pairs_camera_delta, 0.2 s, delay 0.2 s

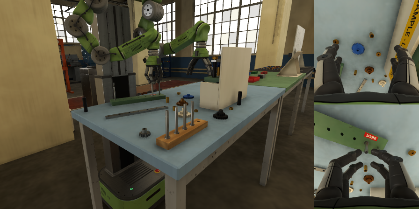R -18 -141 1040, 3 96 26, 70 -21 69, 21, tips 18 -18 146, 18 18 147, -18 17 146, -18 -18 146. L 261 -190 1053, 3 96 27, 71 17 -68, 126, tips 18 74 147, 18 -74 147, -18 -74 147, -18 74 147. Base. Camera 1118, -3 -96 -27

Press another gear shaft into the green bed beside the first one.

R: position x=+6 y=-24 z=-30 grip=+1 thumb thumb_x=+0 thumb_y=-1 thumb_z=+1 index index_x=+0 index_y=+0 index_z=+0 middle middle_x=+0 middle_y=+0 middle_z=+0 ring ring_x=+0 ring_y=+0 ring_z=+0 | L: position x=+0 y=+0 z=+0
